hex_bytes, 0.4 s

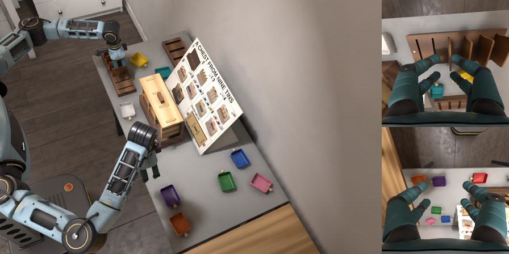R -64 1062 462, 0 100 0, -42 0 91, 60, tips 19 -38 131, 19 38 131, -19 38 131, -19 -38 131. L -229 1238 1048, 3 100 6, -36 -5 93, 18, tips 19 17 131, 19 -17 131, -19 -17 131, -19 17 131. Base. Camera 1352, 7 86 51, 100 -8 0

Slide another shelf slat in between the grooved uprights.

80080080080080080076080080080080080080080080080080080080080086E81986D866786D6B800800800800800800800800800800800800800800800
